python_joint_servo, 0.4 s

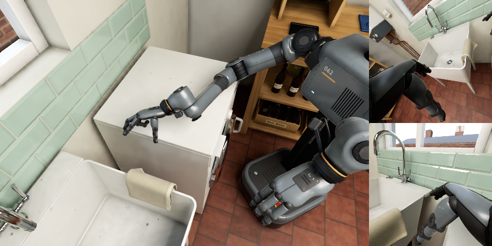R joints 38 38 -32 82 7 -47 85, 786 -236 87, 53 31 -79, 79 -51 33, 96, tips 17 -13 122, 29 106 123, 6 107 125, -13 40 67. L joints 55 69 -25 124 67 -97 56, 554 207 268, 0 0 -100, -100 0 0, 96, tips 17 13 122, 29 -106 123, 6 -107 125, -18 -107 121. Torso joints 598. Camera 832 294 825, -24 -56 -80, -91 42 -2
right.servo_j([0.665, 0.670, -0.560, 1.434, 0.128, -0.813, 1.488])
right.gripper.move(0.096)
right.move_thumb(0.017, -0.013, 0.122)
right.move_index(0.029, 0.106, 0.123)
right.move_middle(0.006, 0.107, 0.125)
right.move_ring(-0.013, 0.040, 0.067)
left.servo_j([0.952, 1.204, -0.435, 2.172, 1.164, -1.692, 0.978])
left.gripper.move(0.096)
left.move_thumb(0.017, 0.013, 0.122)
left.move_index(0.029, -0.106, 0.123)
left.move_middle(0.006, -0.107, 0.125)
left.move_ring(-0.018, -0.107, 0.121)
torso.move(0.598)

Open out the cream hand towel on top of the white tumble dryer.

right.servo_j([0.672, 0.620, -0.567, 1.408, 0.223, -0.882, 1.728])
left.servo_j([0.950, 1.203, -0.435, 2.173, 1.163, -1.691, 0.978])
